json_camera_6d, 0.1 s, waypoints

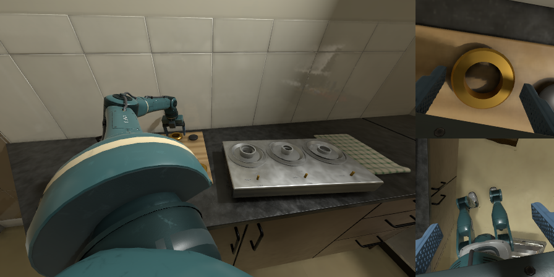R 377 8 10, 0 83 56, 50 49 -72, 110. L -193 -30 835, -1 71 70, 100 -4 5, 92. Base. Head 60 34. Camera 491, 0 -83 -56
{"right": {"position": [0.377, 0.008, 0.010], "rotation": [0.868, -0.280, 0.409, 0.496, 0.490, -0.717], "gripper": 0.110}, "left": {"position": [-0.193, -0.030, 0.835], "rotation": [-0.062, -0.698, 0.713, 0.998, -0.039, 0.049], "gripper": 0.092}, "base": [0.000, 0.000, 0.000], "head": [1.051, 0.599]}

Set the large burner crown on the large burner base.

{"right": {"position": [0.377, 0.008, 0.010], "rotation": [0.868, -0.280, 0.409, 0.496, 0.490, -0.717], "gripper": 0.110}, "left": {"position": [-0.193, -0.018, 0.844], "rotation": [-0.063, -0.699, 0.712, 0.998, -0.040, 0.049], "gripper": 0.092}, "base": [0.000, 0.000, 0.000], "head": [1.045, 0.599]}
